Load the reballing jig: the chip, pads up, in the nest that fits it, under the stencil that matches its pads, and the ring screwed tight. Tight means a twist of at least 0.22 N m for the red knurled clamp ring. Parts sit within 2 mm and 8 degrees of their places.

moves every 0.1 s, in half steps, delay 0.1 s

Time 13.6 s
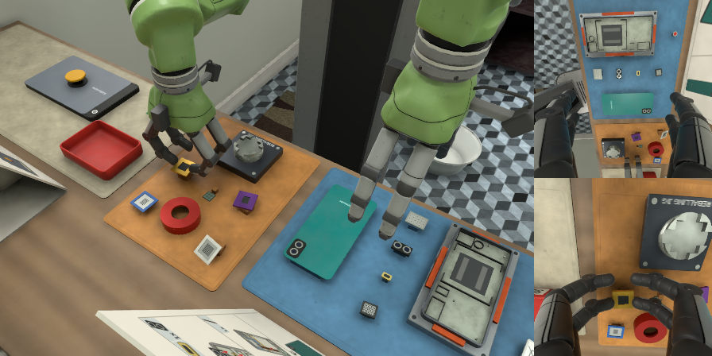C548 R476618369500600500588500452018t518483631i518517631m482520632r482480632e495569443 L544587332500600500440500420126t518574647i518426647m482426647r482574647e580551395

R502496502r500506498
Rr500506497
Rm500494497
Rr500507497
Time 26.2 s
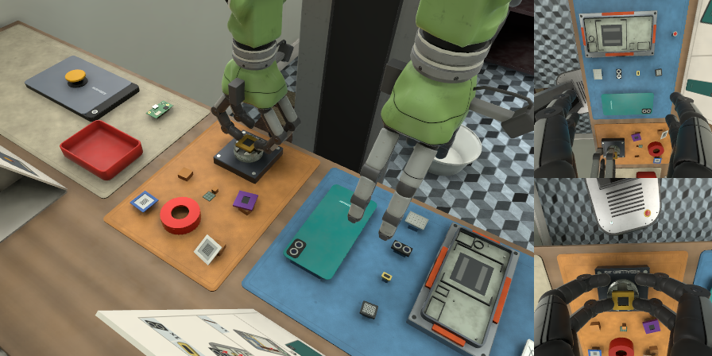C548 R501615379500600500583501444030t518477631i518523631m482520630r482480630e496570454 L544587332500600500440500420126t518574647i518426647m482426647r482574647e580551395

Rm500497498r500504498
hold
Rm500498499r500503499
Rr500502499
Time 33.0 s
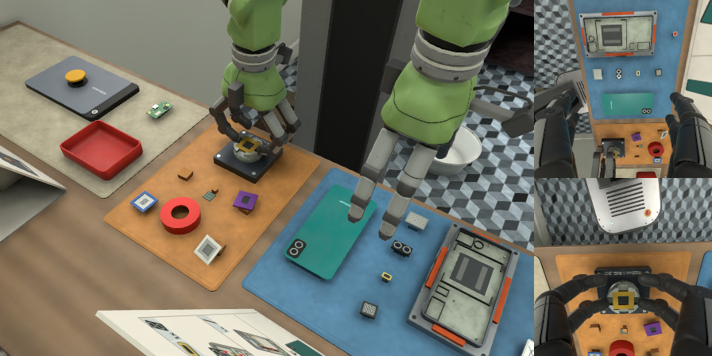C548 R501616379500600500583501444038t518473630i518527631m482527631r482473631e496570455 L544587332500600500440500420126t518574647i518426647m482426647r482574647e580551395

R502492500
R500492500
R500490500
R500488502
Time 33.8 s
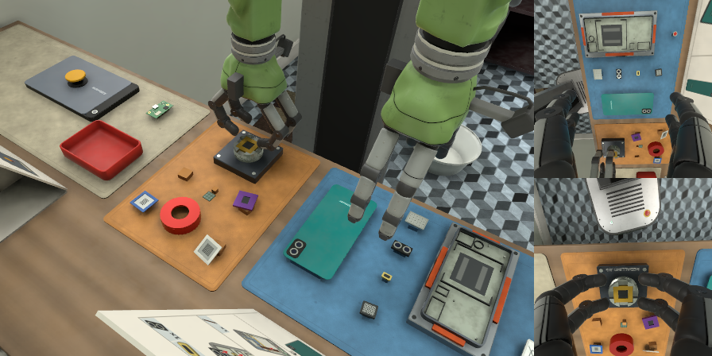C548 R501613379500600500583500444038t518473630i518527631m482527631r482473631e496569454 L544587332500600500440500420126t518574647i518426647m482426647r482574647e580551395

hold
hold
hold
R496498497t500506500i500494500m500494500r500506500
R493498493t500512500i500489500m500489500r500511500
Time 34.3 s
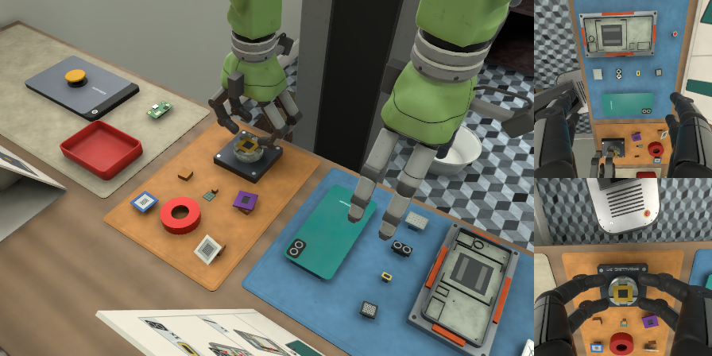C548 R501612379500600500583501444038t518473630i518527631m482527631r482473631e496569454 L544587332500600500440500420126t518574647i518426647m482426647r482574647e580551395

R490498486t500502500i500497499m500497499r500503499
R489500482t500502499i500495498m500495498r500505498
R483500477500498500500t500499500i500497500m500497500r500503500
R480498473m500496501
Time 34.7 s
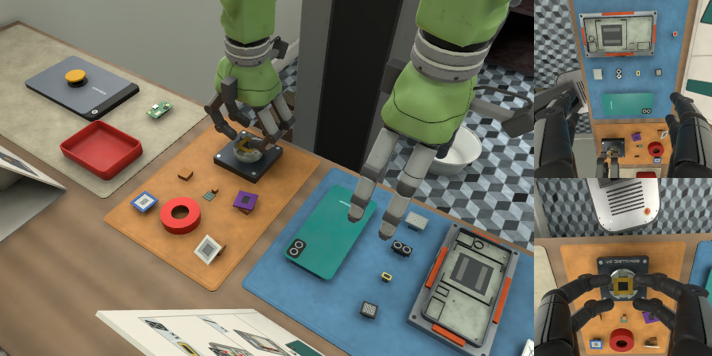C548 R499612376500600500583500445025t518479630i518520629m482520630r482480629e496569451 L544587332500600500440500420126t518574647i518426647m482426647r482574647e580551395

R478498470t500503501i500496501m500497501r500503501
R480498471498498502500t500504500
R480500471t500502499i500497499m500497498r500503499
R478498470t500501500i500499500m500499500r500501500
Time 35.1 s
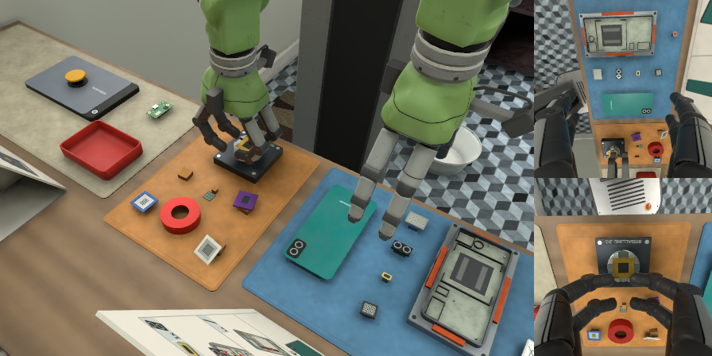C548 R494612369499600500584501446017t518483631i518516630m482516631r482484630e496569445 L544587332500600500440500420126t518574647i518426647m482426647r482574647e580551395

R478498470500498500500t500500499i500498499m500498499r500502499
R480500471t500503499i500494498m500494498r500505498
R480506473t500501500i500499500m500499500r500501500
R481514477t500501501i500502501m500502501r500498501
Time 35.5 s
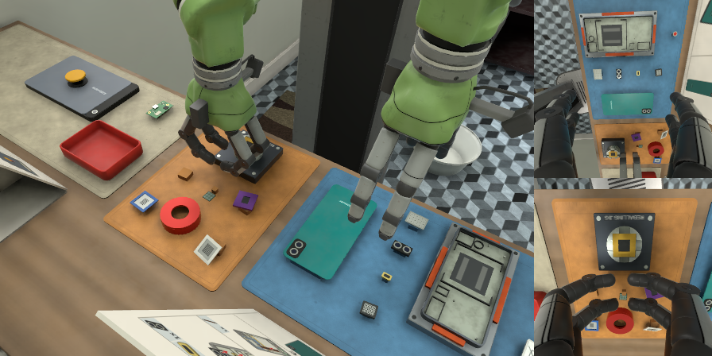C548 R490613363500600501585501447012t518484629i518512629m482512629r482487629e496568438 L544587332500600500440500420126t518574647i518426647m482426647r482574647e580551395

R483522481
R486526484498498500500r500498501
R491526491
R496522497
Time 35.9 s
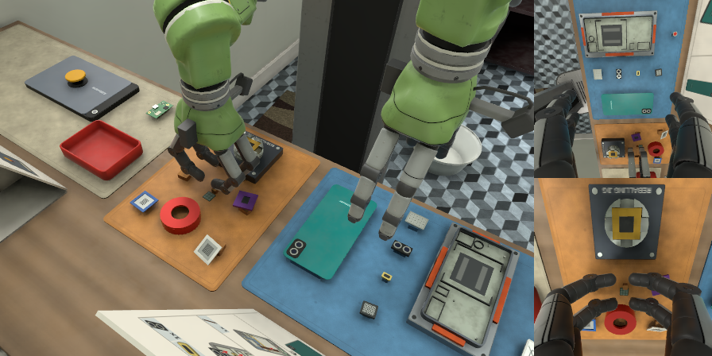C548 R486617359500600500585500447015t518484631i518515630m482515630r482485630e495570434 L544587332500600500440500420126t518574647i518426647m482426647r482574647e580551395

R500518500
R502514502
hold
R500502502
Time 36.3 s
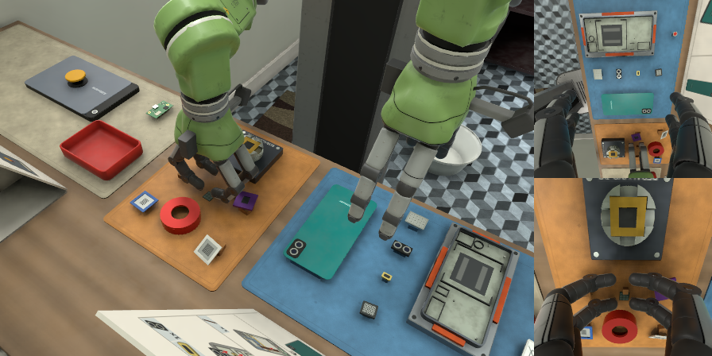C548 R486621358500600500585500448015t518484631i518515630m482516630r482485630e495571434 L544587332500600500440500420126t518574647i518426647m482426647r482574647e580551395

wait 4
R502500502
R502502502
hold
R500502500
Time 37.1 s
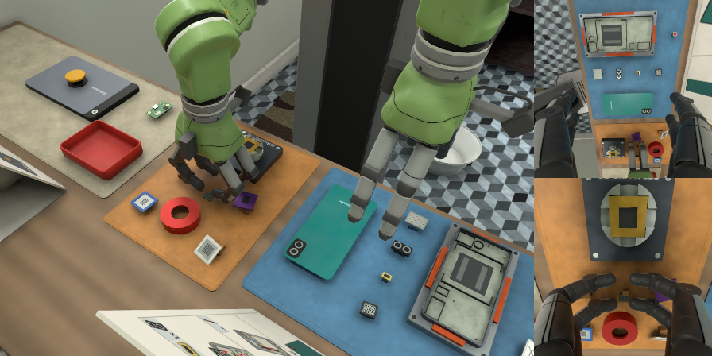C548 R486622359500600500585500447015t518484631i518515630m482516630r482485630e495571435 L544587332500600500440500420126t518574647i518426647m482426647r482574647e580551395

hold
R500502502
R500502502
hold
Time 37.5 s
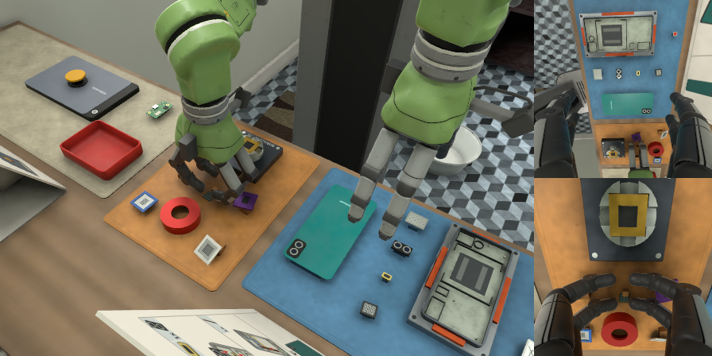C548 R486622358500600500585500448015t518484631i518515630m482516630r482485630e495571435 L544587332500600500440500420126t518574647i518426647m482426647r482574647e580551395

R502502502
hold
hold
hold
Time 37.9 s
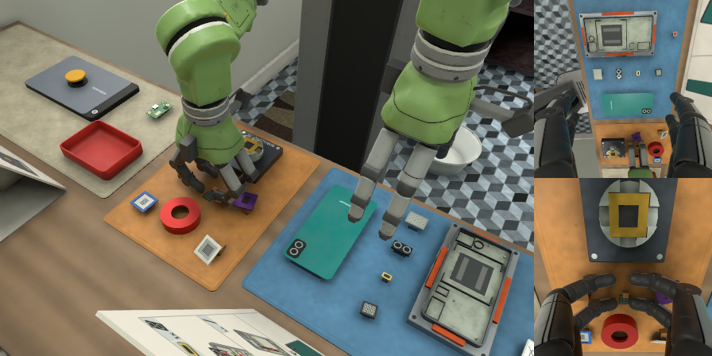C548 R486623359500600500585500448015t518484631i518515630m482516630r482485630e495571435 L544587332500600500440500420126t518574647i518426647m482426647r482574647e580551395

hold
R500500502
R500502502
hold
R500502500
R500502500
R502502502
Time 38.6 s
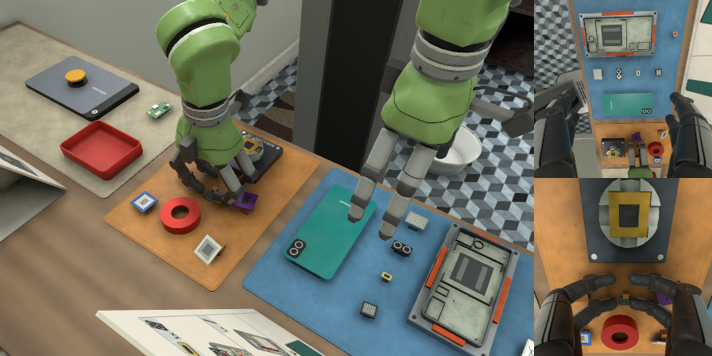C548 R486623359500600500585500447015t518484631i518515630m482516630r482485630e495572435 L544587332500600500440500420126t518574647i518426647m482426647r482574647e580551395

R502502502
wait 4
Rt500505500i500495500m500495500r500505500
hold
Rt500505500
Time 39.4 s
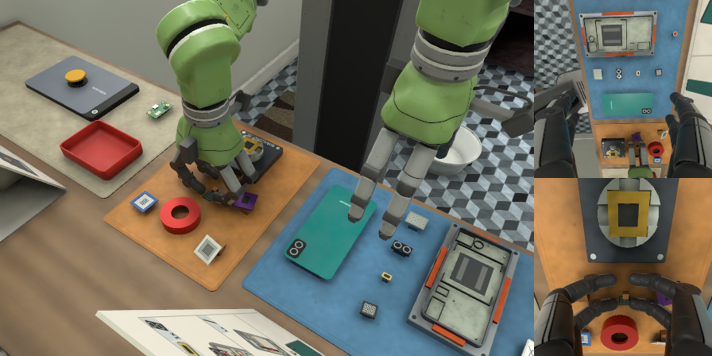C548 R486624358500600500585500447013t518485630i518515630m482515630r482485630e495572435 L544587332500600500440500420126t518574647i518426647m482426647r482574647e580551395

Rt500503500i500495500m500500501r500500501
Rt500503500i500495500
Rt500503500m500501500r500500499
Rt500503500i500496500
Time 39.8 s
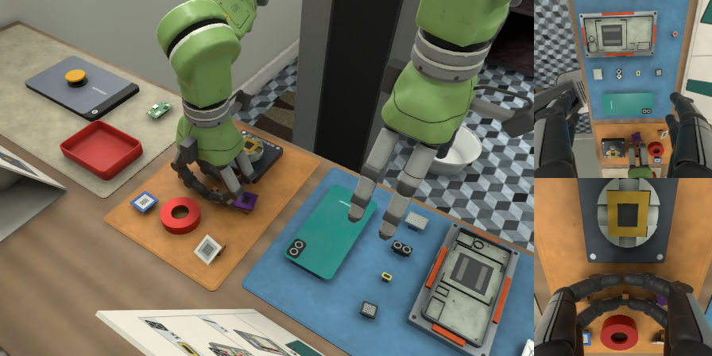C548 R486623358500600500585500447000t518491630i518508630m482513631r482487631e495572435 L544587332500600500440500420126t518574647i518426647m482426647r482574647e580551395

R500500502t500504500
R500500502t500499500i500499500m500498500r500502500
R500502502t500501498i500495497m500494497r500505498
Rt500502498i500494497m500493497r500506498
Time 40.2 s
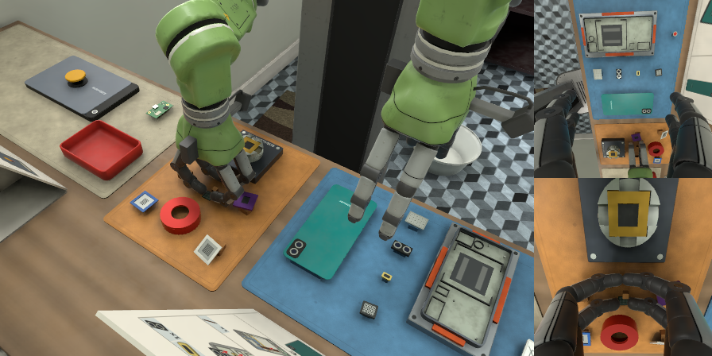C548 R486623358500600500585500447000t518493631i518506631m482513631r482488630e495572435 L544587332500600500440500420126t518574647i518426647m482426647r482574647e580551395

hold
hold
hold
hold
hold
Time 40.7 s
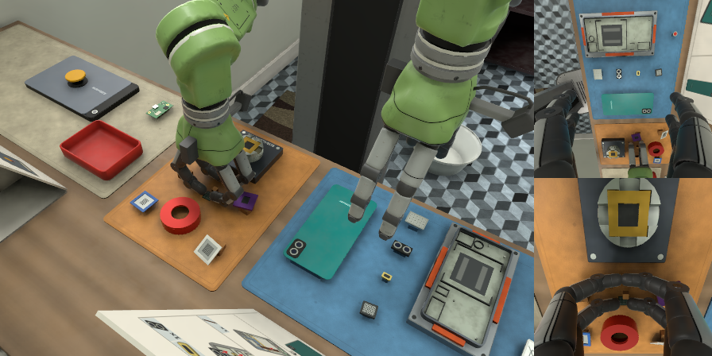C548 R486624358500600500585500447000t518493630i518505630m482512630r482488630e495572435 L544587332500600500440500420126t518574647i518426647m482426647r482574647e580551395

hold
hold
hold
hold
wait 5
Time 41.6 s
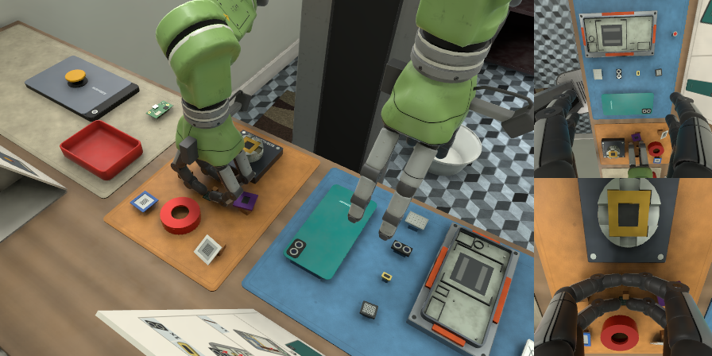C548 R486624358500600500585500447000t518493630i518505630m482511630r482489630e495572435 L544587332500600500440500420126t518574647i518426647m482426647r482574647e580551395

R500498502
R502496502
R502494502r500504498
R500490502
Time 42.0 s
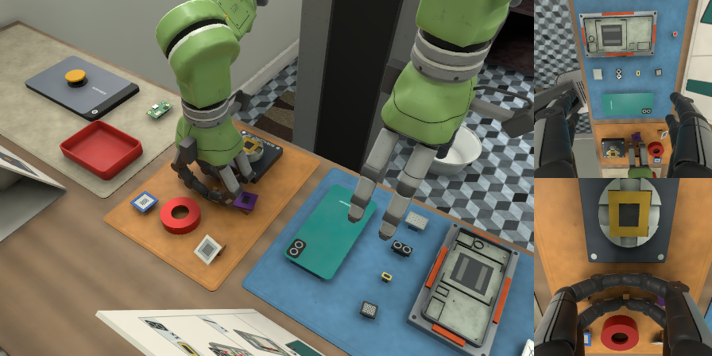C548 R486624359500600500585500447000t518493630i518505630m482511630r482490630e495572435 L544587332500600500440500420126t518574647i518426647m482426647r482574647e580551395

R500488502
hold
hold
R500498500
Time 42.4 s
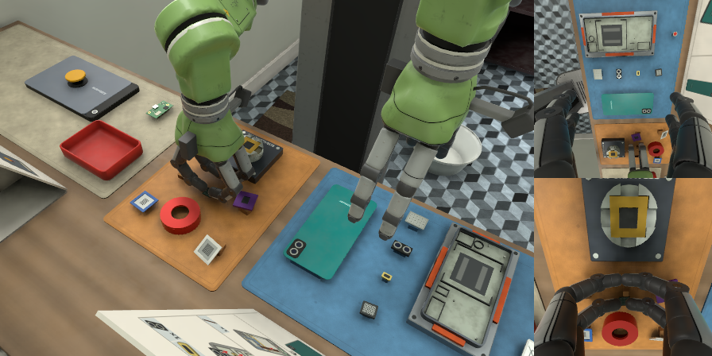C548 R486622359500600500585500447000t518493630i518505630m482511630r482490630e495571435 L544587332500600500440500420126t518574647i518426647m482426647r482574647e580551395

Ri500496498m500496498
R500498502t500501499i500498499m500498499r500502499
R502496502
R502490502
R500482502
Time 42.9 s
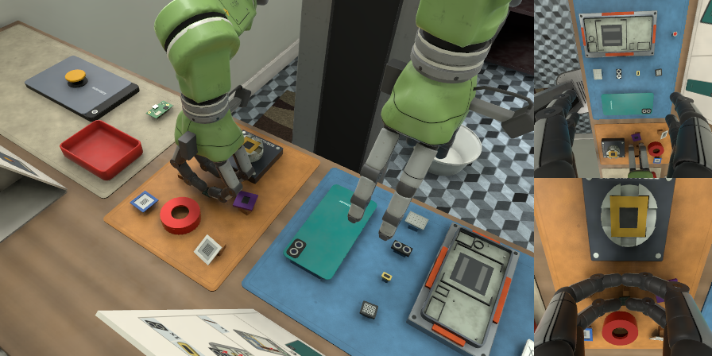C548 R486622359500600500585500447000t518492630i518505630m482511630r482490630e495571435 L544587332500600500440500420126t518574647i518426647m482426647r482574647e580551395

R502478502
R503474505t500501499
R505472509
R508474513500502500500i500498499
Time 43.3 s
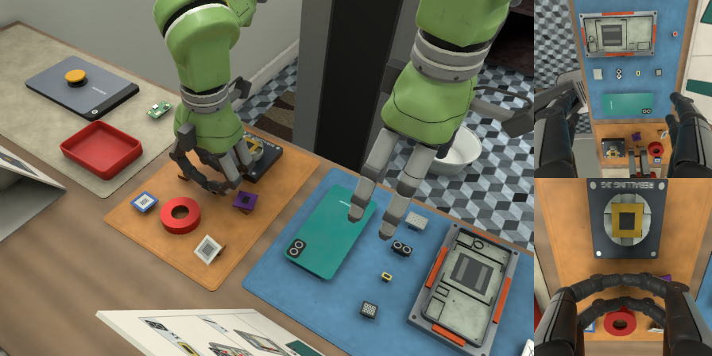C548 R486617359500600500585500448000t518492630i518505630m482511630r482490630e495570435 L544587332500600500440500420126t518574647i518426647m482426647r482574647e580551395

R513480518
R516488525
R520496529502502500500
R520498529
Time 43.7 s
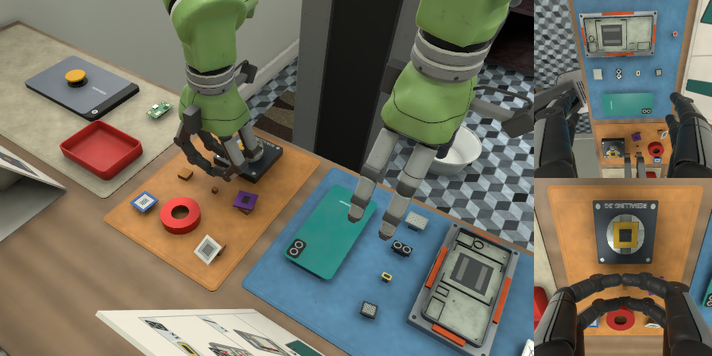C548 R488613361500600499585500447000t518492630i518505630m482511630r482490630e496569438 L544587332500600500440500420126t518574647i518426647m482426647r482574647e580551395

R518500527
R518500527500502498500
R518498527
R520498529
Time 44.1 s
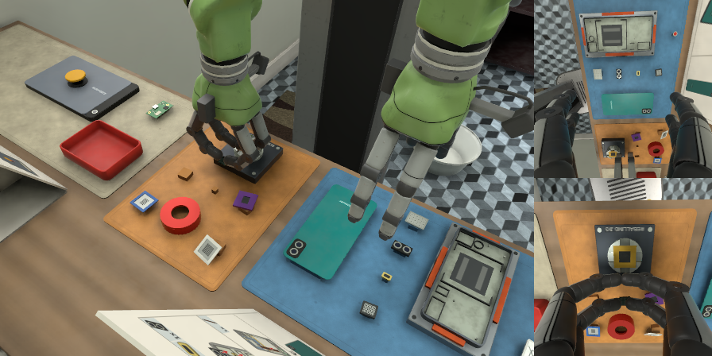C548 R492613368500600500584500446000t518492630i518505630m482511630r482490630e496569443 L544587332500600500440500420126t518574647i518426647m482426647r482574647e580551395

R520498529
R520500529500502500500
R518500527
R518502527
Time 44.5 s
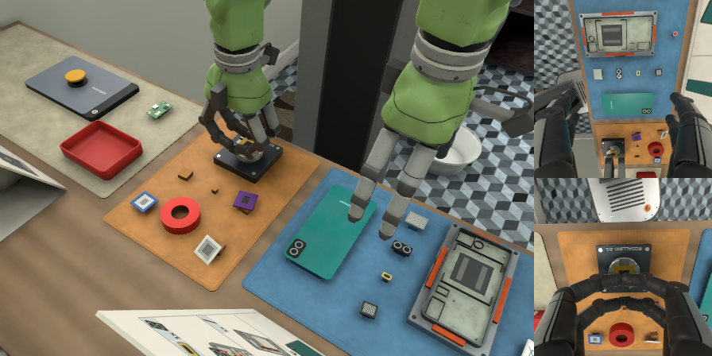C548 R496613373500600500583500445000t518492630i518505630m482511630r482490630e496569448 L544587332500600500440500420126t518574647i518426647m482426647r482574647e580551395

R518504527
R515506523
R511508518
R508508513
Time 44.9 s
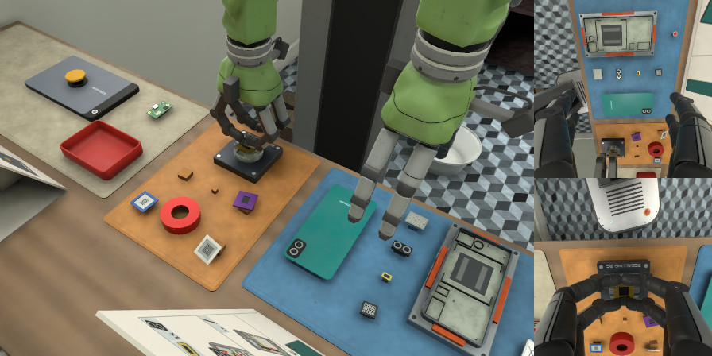C548 R500614378500600500583500445000t518492630i518505630m482511630r482490630e496570453 L544587332500600500440500420126t518574647i518426647m482426647r482574647e580551395

R505508509
hold
hold
hold
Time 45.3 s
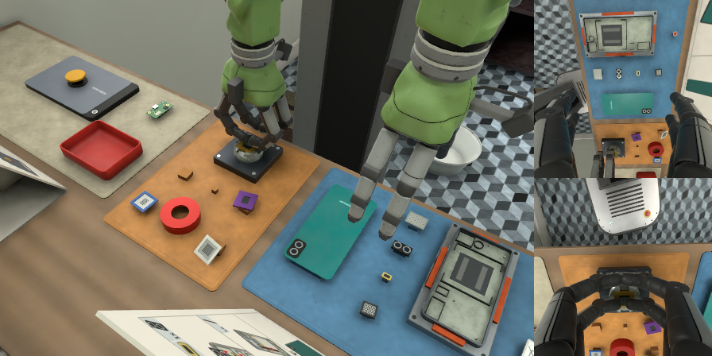C548 R501615380500600500583500445000t518492630i518505630m482511630r482490630e496570455 L544587332500600500440500420126t518574647i518426647m482426647r482574647e580551395

R500500502
hold
R498502500
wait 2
R500500502
hold
R500500502
hold
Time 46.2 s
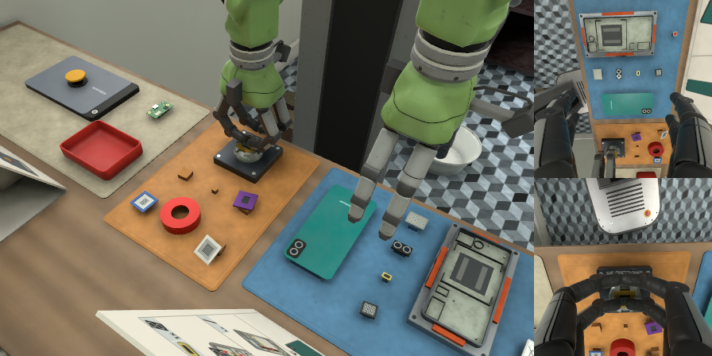C548 R500616380500600500583500445000t518492630i518505630m482511630r482490630e496570455 L544587332500600500440500420126t518574647i518426647m482426647r482574647e580551395

hold
hold
hold
R502500502
Rt500502499
R502500500
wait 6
R501500504
hold
